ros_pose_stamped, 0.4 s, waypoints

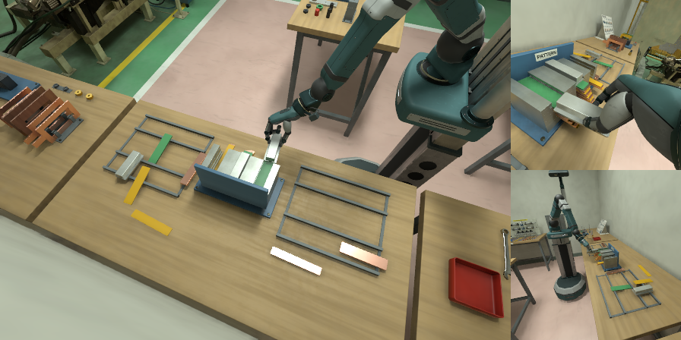R 496 396 123, -5 46 -89, 99 15 2, 15, tips 15 26 124, 15 67 125, 7 45 63. Base. Camera 344 910 842, 21 -46 -87, -92 -40 -1
pose: {position: {x: 0.4963, y: 0.3963, z: 0.1228}, orientation: {x: -0.633, y: -0.737, z: -0.163, w: 0.171}}
gripper: {position: 0.0146}
thumb: {thumb_x: 0.0152, thumb_y: 0.0263, thumb_z: 0.1243}
index: {index_x: 0.0149, index_y: 0.0672, index_z: 0.1250}
middle: {middle_x: 0.0067, middle_y: 0.0446, middle_z: 0.0628}
base: {forward: 0.0000, left: 0.0000, turn_left: 0.000}

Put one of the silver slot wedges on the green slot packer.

pose: {position: {x: 0.4960, y: 0.4005, z: 0.1213}, orientation: {x: -0.634, y: -0.734, z: -0.169, w: 0.175}}
gripper: {position: 0.0006}
thumb: {thumb_x: 0.0164, thumb_y: 0.0493, thumb_z: 0.1173}
index: {index_x: 0.0184, index_y: 0.0461, index_z: 0.1181}
middle: {middle_x: 0.0068, middle_y: 0.0447, middle_z: 0.0628}
